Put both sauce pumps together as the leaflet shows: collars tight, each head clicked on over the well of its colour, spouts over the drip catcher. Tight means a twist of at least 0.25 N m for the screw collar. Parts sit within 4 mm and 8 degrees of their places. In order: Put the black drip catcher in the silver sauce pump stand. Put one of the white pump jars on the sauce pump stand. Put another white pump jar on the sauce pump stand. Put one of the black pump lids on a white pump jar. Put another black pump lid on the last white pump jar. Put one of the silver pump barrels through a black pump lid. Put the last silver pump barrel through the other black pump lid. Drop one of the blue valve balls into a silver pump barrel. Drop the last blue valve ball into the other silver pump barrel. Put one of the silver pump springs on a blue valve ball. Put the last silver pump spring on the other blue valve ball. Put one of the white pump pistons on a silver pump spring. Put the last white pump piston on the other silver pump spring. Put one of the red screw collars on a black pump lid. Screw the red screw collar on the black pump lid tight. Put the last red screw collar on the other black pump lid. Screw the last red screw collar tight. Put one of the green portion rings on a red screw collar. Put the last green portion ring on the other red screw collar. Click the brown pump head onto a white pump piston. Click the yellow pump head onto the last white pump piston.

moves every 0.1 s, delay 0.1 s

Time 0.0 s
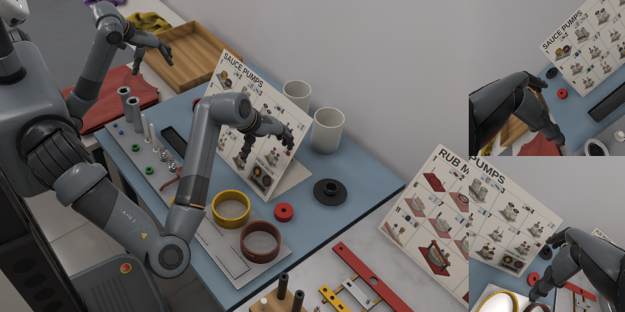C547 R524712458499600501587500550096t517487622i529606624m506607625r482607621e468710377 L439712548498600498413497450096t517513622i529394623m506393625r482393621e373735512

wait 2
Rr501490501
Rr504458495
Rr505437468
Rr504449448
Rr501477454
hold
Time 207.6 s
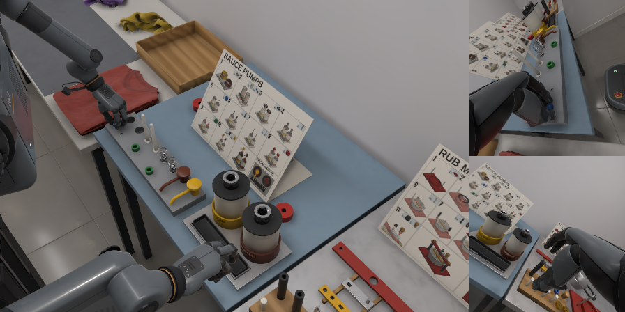C547 R493710367528593525571462559070t517503624i527590625m506590625r487540567e385659301 L402762537497600500412498547012t517469624i525441625m506439625r487460567e339638536

Lt500500499m500505500
Lt500501499m500505500
Lm500505500
Lt501497500m500500499
L500499500t501493499i500502500m500500499r500500499
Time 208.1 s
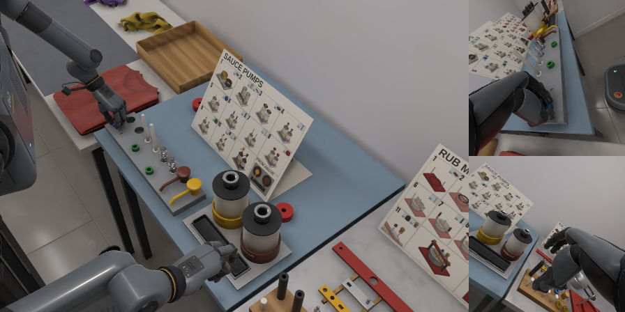C547 R493710367528593525571462559070t517503624i527590625m506590625r487540567e385659301 L402762537497600500412498547010t516469623i525441625m506446625r487460567e339638536

L500498499t501490498i500503499m500501499r500500497
L500496499t500492498i500504499m500502499
L499494500i500506498m500503499r500500497
L500493500r500500497
L500494500r500500497
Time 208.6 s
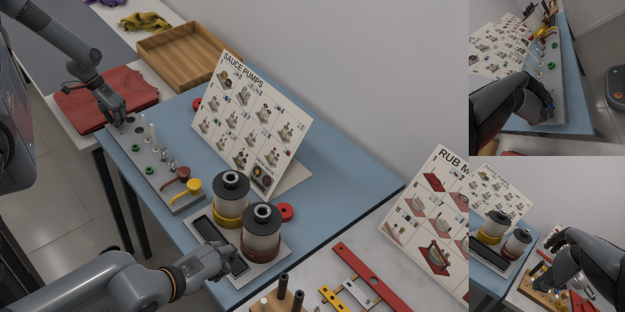C547 R493710367528593525571462559070t517503624i527590625m506590625r487540567e385659301 L402760537497600501412497547007t516466623i525440625m506446624r487460564e339637536

L500495500t501493498r500500497
L499497500
Lr500499497
hold
Li499506498
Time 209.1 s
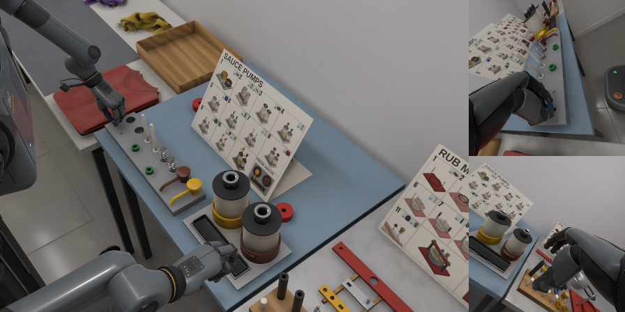C547 R493710367528593525571462559070t517503624i527590625m506590625r487540567e385659301 L401758537497600500412498547006t516466623i525440625m506446624r487459559e339635537

Lt502492498r500499499
L500499500r500499499
L500495500m500503499r500499499
L500490500i499507498r500499499
L500484500m500502499
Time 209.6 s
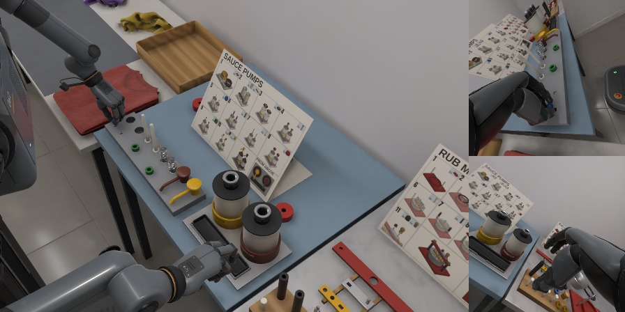C547 R493710367528593525571462559070t517503624i527590625m506590625r487540567e385659301 L401756537497600500412497547006t517466623i525440625m506447624r486458557e339632537

L500479501e496483499
L500477501
L501477501t501491497e497480498
L505477503
L509478504e501484499
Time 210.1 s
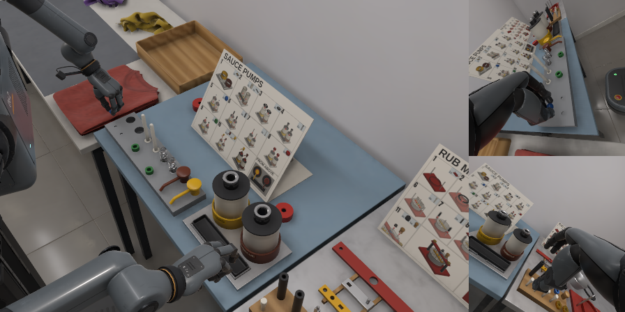C547 R493710367528593525571462559070t517503624i527590625m506590625r487540567e385659301 L402744538497600501412497547006t517466623i525441625m506447624r486457556e338622536

L520479509
L529479514
L536479518
L538480518
L538480515
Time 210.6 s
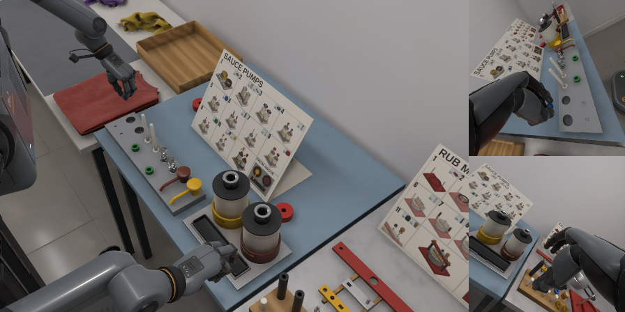C547 R493710367528593525571462559070t517503624i527590625m506590625r487540567e385659301 L415734544497600500412497547006t516466623i525441625m506447624r486457556e341619537

L538480513
L539480506
L538481497501499500500
L536483485
L533485476500499499500
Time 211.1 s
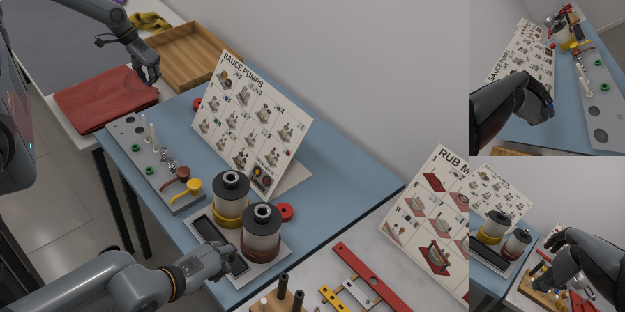C547 R493710367528593525571462559070t517503624i527590625m506590625r487540567e385659301 L438723546497600501412497547006t516466623i525441625m506447624r486457556e347626540

L529487469500499499500
L526488465500499499500
L525490464500498500500
L525490464
L525490465
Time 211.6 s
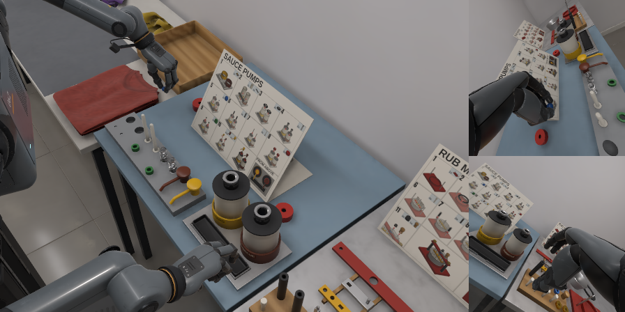C547 R493710367528593525571462559070t517503624i527590625m506590625r487540567e385659301 L452717528497600501411497545006t516466623i525441625m506447624r486457556e352630541

L525490465500499499500
L525490465
L525490464500499499500i499508497
L525490464500499500500
L524491463500499500500e524523497
